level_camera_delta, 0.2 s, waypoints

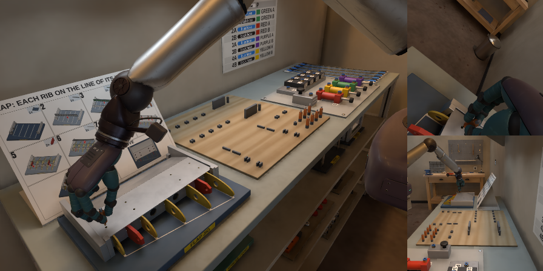R -214 349 382, -4 100 3, -68 0 -73, 2, tips 14 37 124, 23 53 125, 6 56 125, -10 43 56, -22 42 51. Base. Camera 444, -3 46 89, 100 7 0

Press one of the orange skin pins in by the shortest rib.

R500504500500500499498t499508497i500498499m500492496r500499500l500500500 B500500501
